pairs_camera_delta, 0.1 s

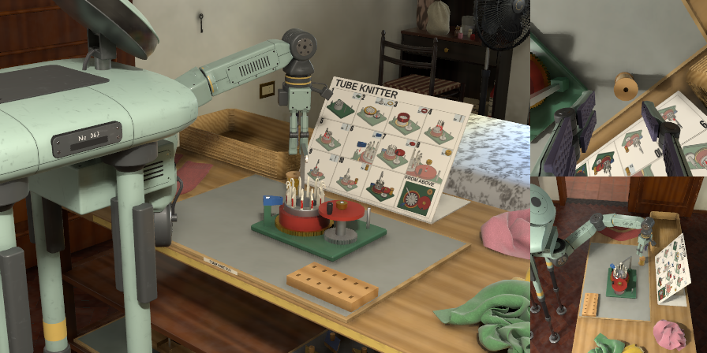R 77 -82 1991, -1 94 34, -11 -34 93, 56. Base. Camera 763, 1 -94 -34

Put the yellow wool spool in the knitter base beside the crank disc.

position x=-2 y=+39 z=+26 rotation rx=+0.1 ry=+14.6 rz=+5.4 | base forward=+0 left=+0 turn_left=+0.0
